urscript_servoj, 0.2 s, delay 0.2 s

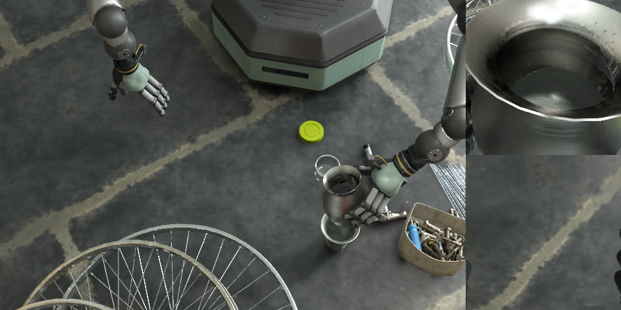R joints 86 55 -102 94 -75 -3 38, 520 -354 225, 0 0 -100, 0 100 0, 126, tips 0 -75 145, 23 74 147, 0 74 147, -23 74 147. L joints 48 43 -45 64 -55 11 106, 699 243 237, 42 -66 -62, -90 -35 -24, 111, tips 0 68 144, 23 -54 147, 0 -61 147, -23 -57 147. Torso joints 118. Camera 1377 207 1587, -47 -17 -86, -25 97 -6
servoj([1.5003, 0.9665, -1.7716, 1.6380, -1.3132, -0.0583, 0.6672]) # right
rq_move(0) # right
set_thumb([0.000, -0.075, 0.145]) # right
set_index([0.023, 0.074, 0.147]) # right
set_middle([0.000, 0.074, 0.147]) # right
set_ring([-0.023, 0.074, 0.147]) # right
servoj([0.8323, 0.7552, -0.7925, 1.1140, -0.9681, 0.1903, 1.8510]) # left
rq_move(30) # left
set_thumb([0.000, 0.068, 0.144]) # left
set_index([0.023, -0.054, 0.147]) # left
set_middle([0.000, -0.061, 0.147]) # left
set_ring([-0.023, -0.057, 0.147]) # left
set_torso([0.118])

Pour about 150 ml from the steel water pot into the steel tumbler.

servoj([1.4983, 0.9660, -1.7723, 1.6368, -1.3102, -0.0596, 0.6665]) # right
servoj([0.7467, 0.7529, -0.7337, 1.3307, -1.0260, 0.1886, 2.0025]) # left
rq_move(60) # left
set_thumb([0.000, 0.035, 0.147]) # left
set_index([0.023, -0.039, 0.148]) # left
set_middle([0.000, -0.047, 0.148]) # left
set_ring([-0.023, -0.041, 0.148]) # left
set_torso([0.120])
